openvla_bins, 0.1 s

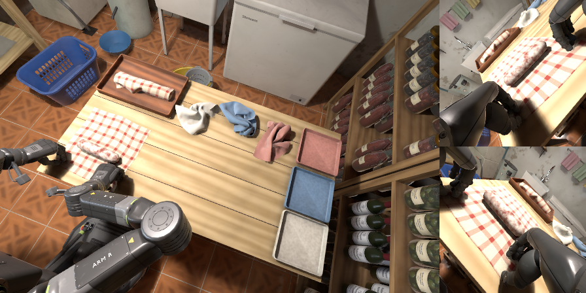R -424 125 821, -10 36 93, 8 -93 37, 28, tips 15 11 124, 21 53 126, 4 55 126, -12 55 122, -28 61 110. L -626 48 831, -8 36 93, -58 74 -34, 8, tips 15 -28 125, 21 -49 125, 4 -53 126, -13 -54 122, -28 -55 109. Base. Camera 858, 9 -38 -92

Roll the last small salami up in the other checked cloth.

128 128 128 128 128 128 27 128 128 128 128 127 128 128 127 128 128 127 128 128 127 128 128 128 128 128 128 128 0 128 126 128 128 128 128 128 129 128 128 129 128 128 130 128 128 128 128
